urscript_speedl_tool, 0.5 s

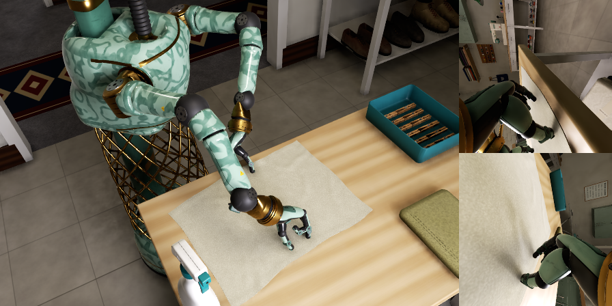R 111 835 490, 27 88 -40, 83 0 55, 23, tips 12 15 104, 12 64 105, 5 37 60. L -21 836 690, 38 73 -57, 83 0 56, 40, tips 12 -4 104, 12 -75 105, 5 -37 63. Camera 1626, -4 73 68, 100 6 0

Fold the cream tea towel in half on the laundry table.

speedl(in_tool([0.000, 0.001, 0.003, 0.00, -0.01, 0.00]), a=5) # right
rq_move(255) # right
set_thumb([0.004, 0.035, -0.007]) # right
set_index([0.005, -0.035, -0.008]) # right
set_middle([0.000, 0.000, -0.009]) # right
speedl(in_tool([-0.001, 0.001, 0.002, 0.00, 0.00, 0.00]), a=5) # left
rq_move(196) # left
set_thumb([-0.002, -0.006, 0.000]) # left
set_index([-0.001, 0.009, -0.001]) # left
set_middle([0.000, 0.000, 0.000]) # left
